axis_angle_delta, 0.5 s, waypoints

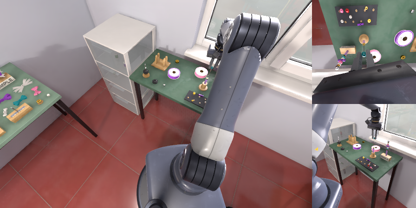R 576 -246 193, 0 0 -100, 40 92 0, 15. Base. Camera 10 145 755, 53 -6 -85, -11 -99 0

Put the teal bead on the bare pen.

position: 0.0 0.0 -1.1; rotation: -0.38 -0.93 0.01 0.1; gripper: 0.8
base: 0.0 0.0 0.0
